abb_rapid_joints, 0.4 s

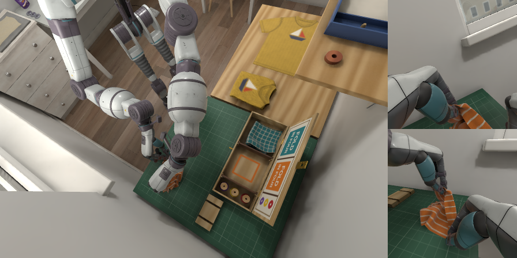R joints 21 30 -16 110 -7 -79 102, 675 -341 821, 47 19 -86, 36 -93 -1, 0, tips 23 45 155, 25 63 155, 8 54 93. L joints 84 -17 -81 25 119 -41 -55, 780 -421 893, -9 -35 -93, -31 90 -31, 0, tips 20 -44 154, 26 -62 154, 9 -56 78. Torso joints 526. Base. Camera 990 -231 1666, -36 9 -93, 63 76 -17
T_ROB_R: MoveAbsJ [20.8,29.9,-15.5,110.3,-7.4,-78.8,102.0], vmax, fine, tool0;
T_ROB_R: g_MoveTo 0.0;
T_ROB_R: Set_thumb [22.9,44.8,155.0];
T_ROB_R: Set_index [25.2,63.2,154.7];
T_ROB_R: Set_middle [8.4,54.4,92.7];
T_ROB_L: MoveAbsJ [83.6,-17.3,-81.2,25.0,119.0,-41.0,-55.1], vmax, fine, tool0;
T_ROB_L: g_MoveTo 0.0;
T_ROB_L: Set_thumb [20.4,-43.8,153.6];
T_ROB_L: Set_index [25.7,-62.2,154.4];
T_ROB_L: Set_middle [8.9,-55.9,78.5];
Set_torso [525.8];
Set_base [0.0,0.0,0.0];

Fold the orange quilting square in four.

T_ROB_R: MoveAbsJ [20.8,29.9,-15.5,110.6,-8.0,-79.2,102.1], vmax, fine, tool0;
T_ROB_R: Set_thumb [23.4,71.6,145.5];
T_ROB_R: Set_index [29.1,42.2,145.9];
T_ROB_R: Set_middle [8.4,53.9,89.2];
T_ROB_L: MoveAbsJ [84.0,-16.7,-81.8,26.4,118.5,-40.8,-53.7], vmax, fine, tool0;
T_ROB_L: g_MoveTo 0.5;
T_ROB_L: Set_thumb [24.2,-72.1,142.7];
T_ROB_L: Set_index [30.5,-34.9,141.6];
T_ROB_L: Set_middle [9.0,-55.1,79.2];
Set_base [-0.1,0.0,0.0];
